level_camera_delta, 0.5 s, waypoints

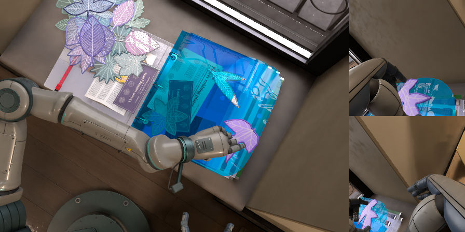R 83 872 -92, 17 38 91, 97 7 -21, 93, tips 15 -10 122, 21 103 119, 4 105 123, -13 105 119, -28 101 98. L 142 907 93, 47 88 8, -86 48 -20, 42, tips 15 -6 120, 15 -90 121, 6 -36 86, -9 -31 79, -18 -32 70. Camera 1821, 0 98 20, 100 0 0

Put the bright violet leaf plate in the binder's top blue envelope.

R500500500t500500500 L503518503505517486504t498505501i500500500m500500500r500500500l500500500
